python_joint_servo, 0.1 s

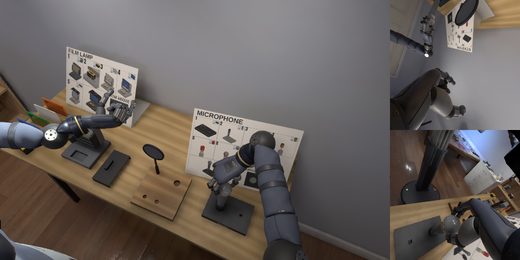R joints 54 31 -52 70 92 -102 -99, 515 -189 999, 0 -1 -100, -67 74 -1, 44, tips 15 16 124, 24 75 125, 6 74 125, -9 40 63, -21 39 57. L joints 63 72 -87 127 -51 -27 4, 559 200 1221, 95 0 31, -12 92 36, 39, tips 16 -10 124, 15 -84 125, 6 -43 74, -10 -40 66, -22 -40 59. Torso joints 844. Camera 136 -241 1776, 57 25 -78, 41 -91 1
right.servo_j([0.945, 0.544, -0.911, 1.221, 1.607, -1.784, -1.736])
right.gripper.move(0.044)
right.move_thumb(0.015, 0.016, 0.124)
right.move_index(0.024, 0.075, 0.125)
right.move_middle(0.006, 0.074, 0.125)
right.move_ring(-0.009, 0.040, 0.063)
right.move_little(-0.021, 0.039, 0.057)
left.servo_j([1.095, 1.257, -1.518, 2.219, -0.889, -0.479, 0.072])
left.gripper.move(0.039)
left.move_thumb(0.016, -0.010, 0.124)
left.move_index(0.015, -0.084, 0.125)
left.move_middle(0.006, -0.043, 0.074)
left.move_ring(-0.010, -0.040, 0.066)
left.move_little(-0.022, -0.040, 0.059)
torso.move(0.844)

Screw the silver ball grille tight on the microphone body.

right.servo_j([0.856, 0.624, -0.830, 1.349, 1.602, -1.618, -1.452])
right.gripper.move(0.029)
right.move_thumb(0.017, 0.038, 0.120)
right.move_index(0.023, 0.063, 0.123)
right.move_middle(0.006, 0.062, 0.122)
right.move_ring(-0.010, 0.040, 0.060)
right.move_little(-0.020, 0.040, 0.054)
left.servo_j([1.097, 1.256, -1.519, 2.220, -0.885, -0.480, 0.067])
left.move_little(-0.022, -0.040, 0.060)
